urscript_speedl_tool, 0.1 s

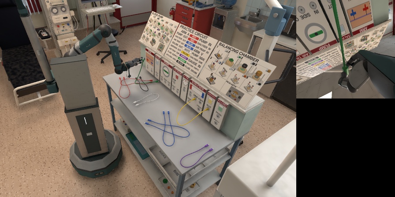R -37 797 1475, 79 -47 -39, 41 -4 91, 4, tips 19 32 106, 19 59 108, 7 44 63. Base. Camera 1978, 0 64 77, 100 0 0

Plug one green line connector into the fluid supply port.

speedl(in_tool([-0.229, 0.021, 0.080, 0.06, -0.53, -0.27]), a=5)
rq_move(255)
set_thumb([0.000, 0.000, 0.000])
set_index([0.000, 0.000, 0.000])
set_middle([0.000, 0.000, 0.000])
set_base([0.000, 0.000, 0.00])
